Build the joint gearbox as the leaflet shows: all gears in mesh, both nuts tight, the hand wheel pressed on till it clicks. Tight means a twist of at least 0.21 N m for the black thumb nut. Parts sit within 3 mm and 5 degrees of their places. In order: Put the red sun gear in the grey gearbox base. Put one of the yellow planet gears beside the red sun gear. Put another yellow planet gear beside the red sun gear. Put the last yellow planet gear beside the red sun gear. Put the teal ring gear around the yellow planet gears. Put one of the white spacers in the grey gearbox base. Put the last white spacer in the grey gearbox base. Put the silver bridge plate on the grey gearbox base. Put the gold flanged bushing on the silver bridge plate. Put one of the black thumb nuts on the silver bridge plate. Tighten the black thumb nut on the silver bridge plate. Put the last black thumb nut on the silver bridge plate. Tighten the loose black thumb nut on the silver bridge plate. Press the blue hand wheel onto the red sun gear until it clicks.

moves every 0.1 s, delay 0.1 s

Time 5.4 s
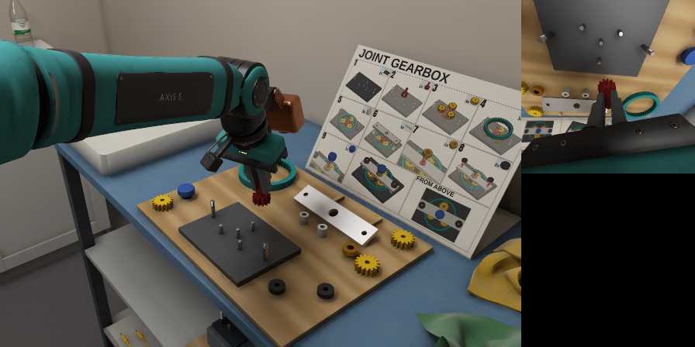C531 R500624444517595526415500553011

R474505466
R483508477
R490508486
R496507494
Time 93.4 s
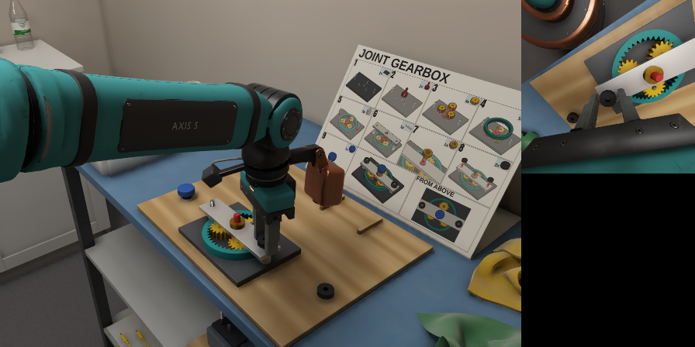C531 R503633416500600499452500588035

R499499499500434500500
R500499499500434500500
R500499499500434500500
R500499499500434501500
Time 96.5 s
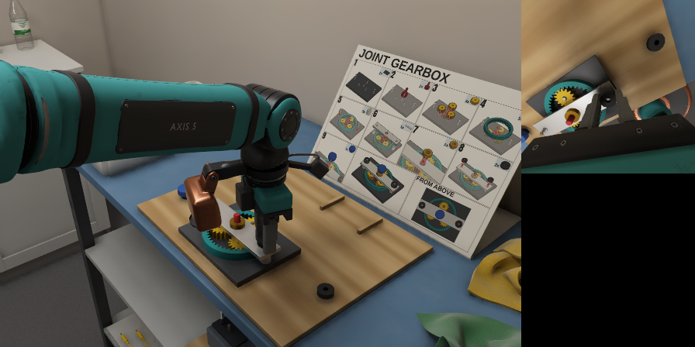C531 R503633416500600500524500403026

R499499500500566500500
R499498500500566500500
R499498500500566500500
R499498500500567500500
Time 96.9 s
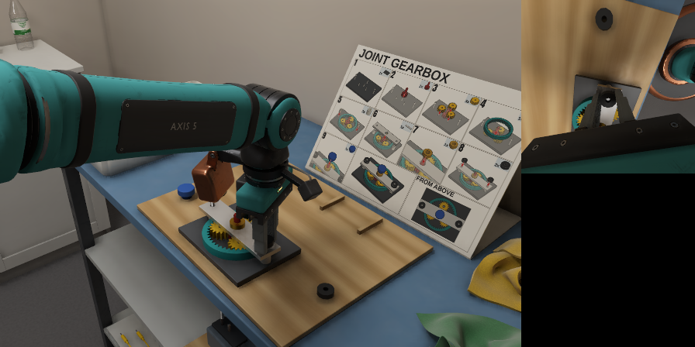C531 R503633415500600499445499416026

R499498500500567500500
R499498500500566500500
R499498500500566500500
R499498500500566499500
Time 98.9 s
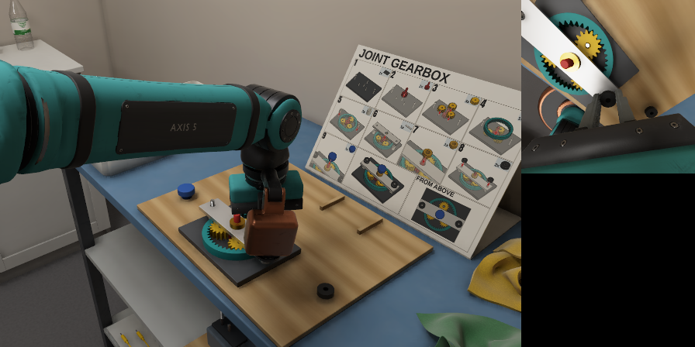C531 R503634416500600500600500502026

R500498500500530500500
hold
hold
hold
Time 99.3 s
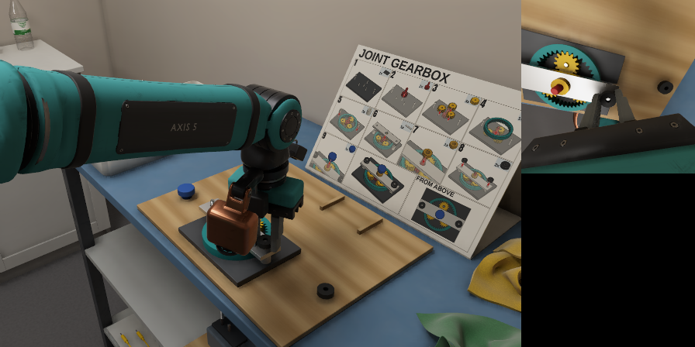C531 R503634416500600500590500456026

R500498500500500500515
R500498500500500500509
R499498499
hold
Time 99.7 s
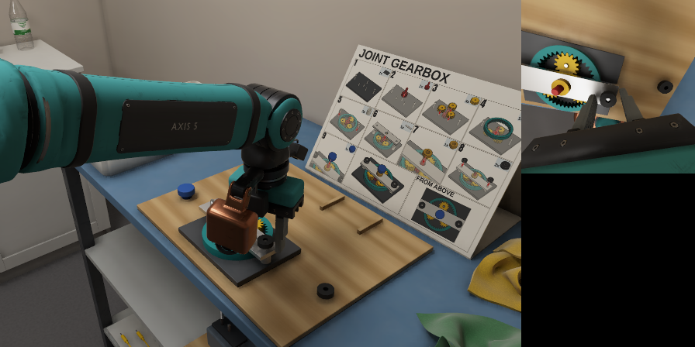C531 R503633416499600500590500456040

hold
R500499499500486500500
R500499500500463500500
R500499500500445500500
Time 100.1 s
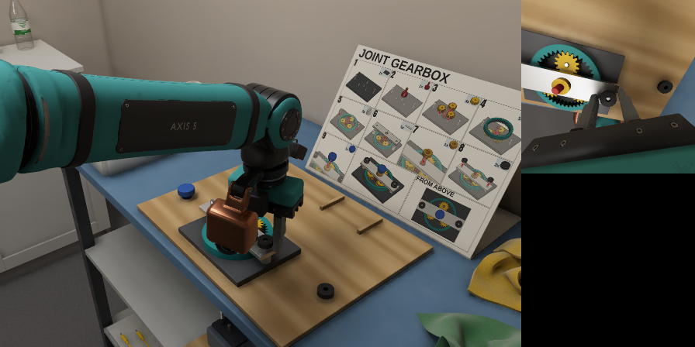C531 R503633416499600500591500459035

R499499500501436500500
R499499499501434500500
R499499499501434500500
R499499499501434500500
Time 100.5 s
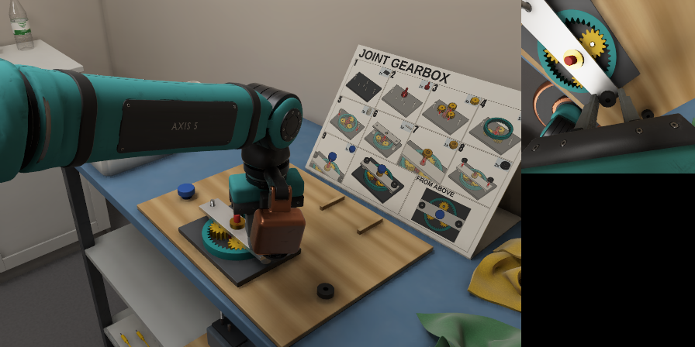C531 R503633416499600500595501531035

R499499499501434500500
R499499499501434499500
R500499499501434499500
R500499499500434499500
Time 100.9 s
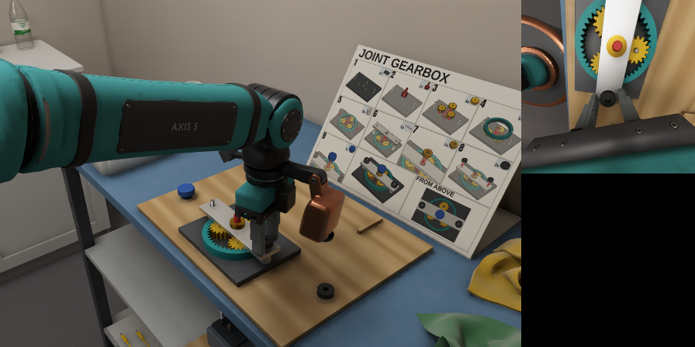C531 R503633416499600500542500591035

R500499499500434500500
R499499500500434500500
R499499499501434500500
R499499499501434500500
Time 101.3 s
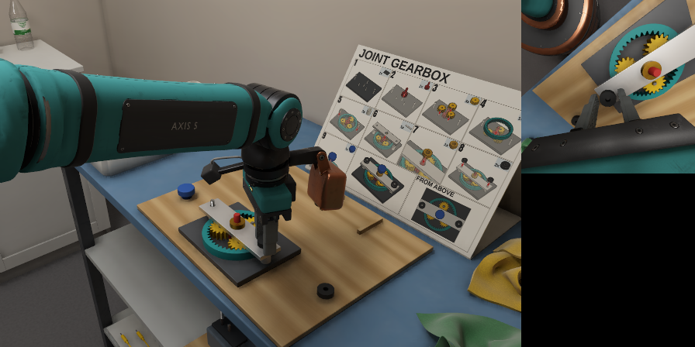C531 R503633416499600499462500593035

R499499499501434501500
R500499500500434501500
R500499500500434500500
R500499499501434500500
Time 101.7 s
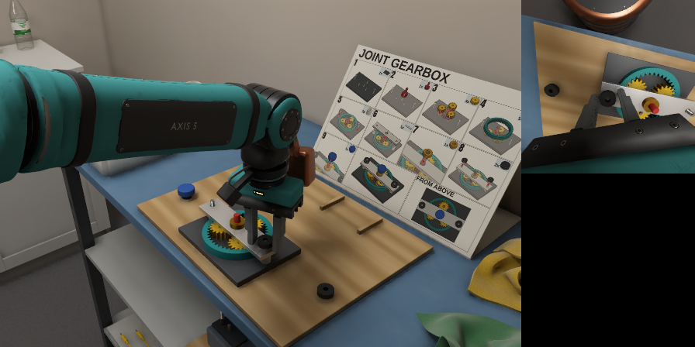C531 R503633416499600499406499535035

R499499499501434501500
R500499499501434501500
R500499499500434500500
R500499499500434500500
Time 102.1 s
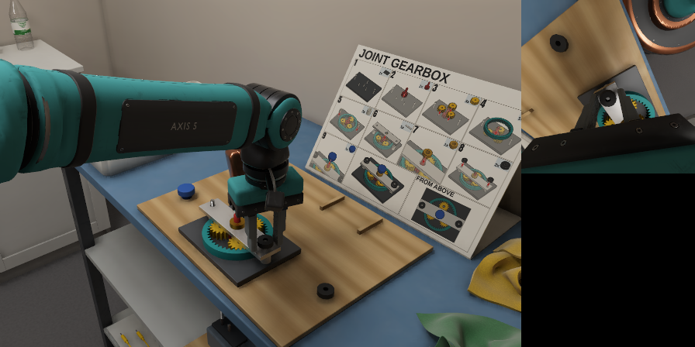C531 R503633416499600500411499455035

R499499499500434500500
R499499500500434501500
R499499500500434501500
R500499500500434500500
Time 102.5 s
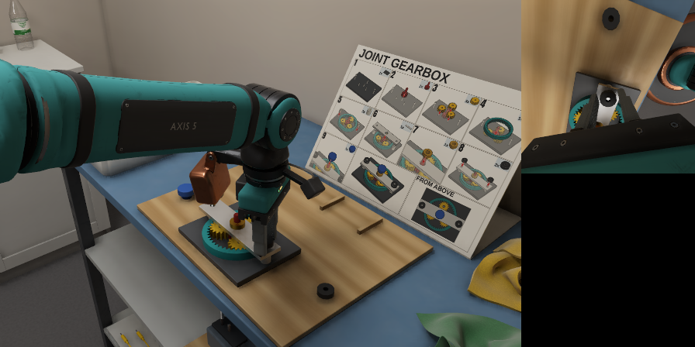C531 R503633416500600500472499404035

R500499499501434500500
R500499499500448500500
R499499499500471500500
hold
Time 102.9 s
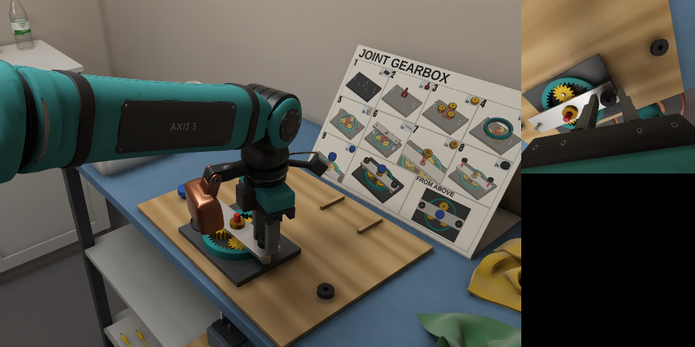C531 R503633415500600500548500412035

R499499500500498500500
hold
hold
R500499499500500500487
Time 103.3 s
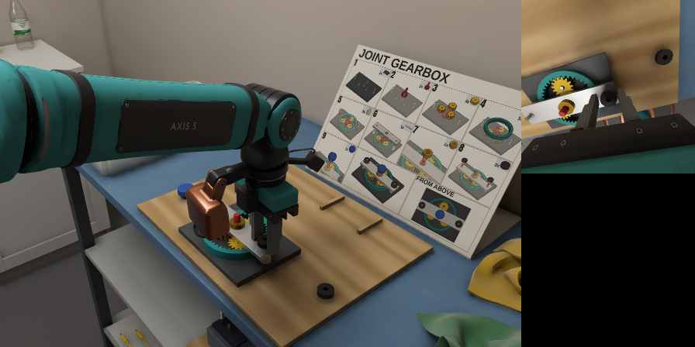C531 R503633416500600500556500417035

hold
hold
R499499499500501500492
hold
hold
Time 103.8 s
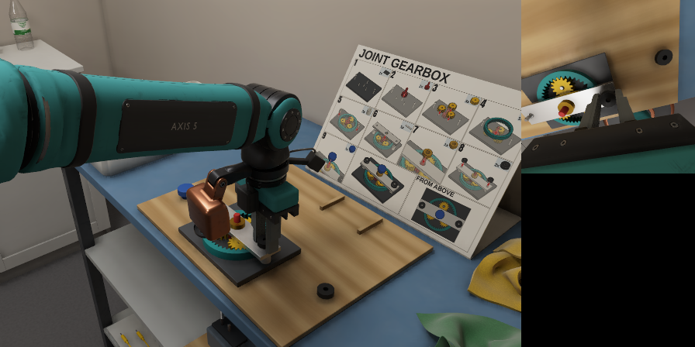C531 R503633416500600500556500417027

hold
R499499499500514500500
R499499499500536500500
R499499499500555500500
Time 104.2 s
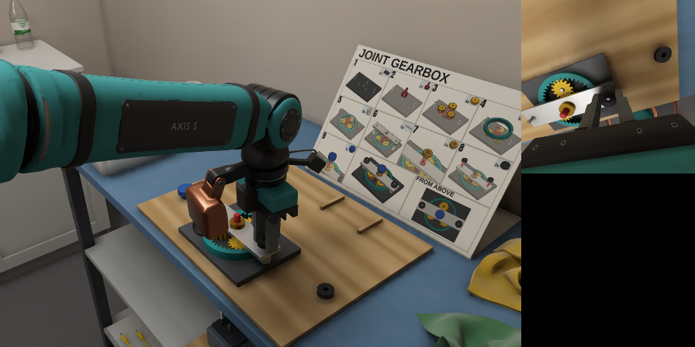C531 R503633416500600500548500412027

R499499499500564499500
R499499500500566499500
R499499500500566500500
R499499500500566500500
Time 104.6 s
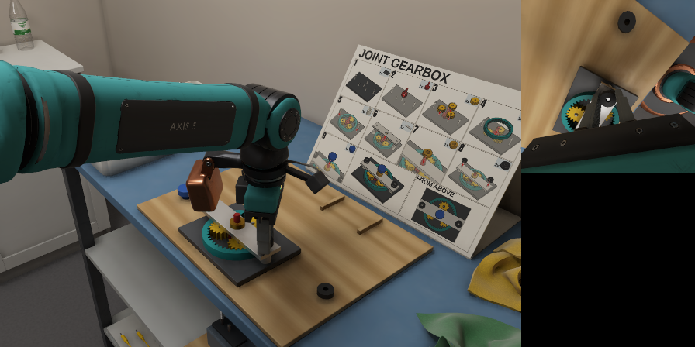C531 R503633415500600499473499404026

R499499500500566500500
R499498500500566499500
R499498500500566499500
R500498500500566499500
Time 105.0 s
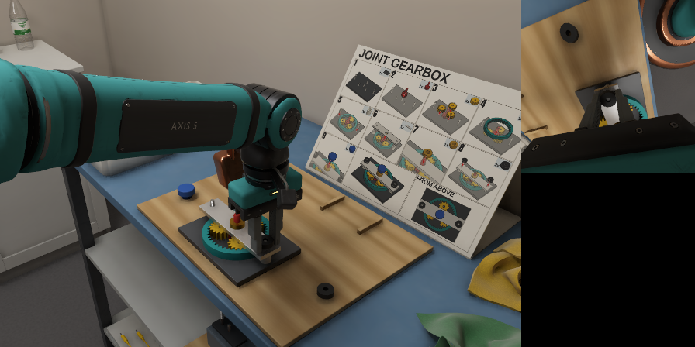C531 R503633415500600499411499455026

R500498500500566499500
R500498499500566499504
R500498499500566499500
R499498499500566499500
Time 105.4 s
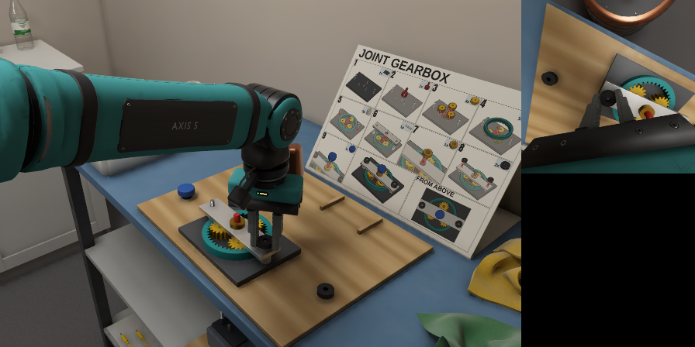C531 R503633416499600499406500534026

R499498499500566499500
R499498499500566499500
R499498499499566499500
R499498499499566499500
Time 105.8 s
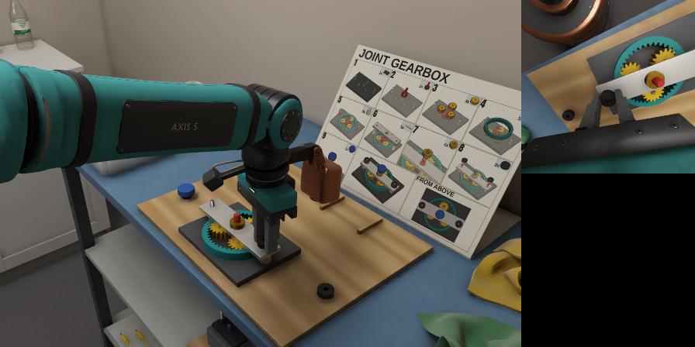C531 R503633416499600500461500592026

R499498500499566499500
R499498500499566500500
R499498500499566500500
R499498500499566500500
